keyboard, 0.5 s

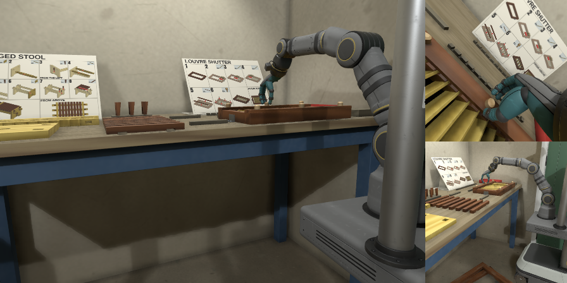R 214 33 1121, -1 100 0, -39 0 92, 31, tips 13 18 104, 18 61 105, 3 61 105. Base. Camera 893, 0 17 99, 100 2 0

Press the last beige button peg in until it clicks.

> f3 x15 thumb 0 8 0 index 0 -9 0 middle 0 -8 0
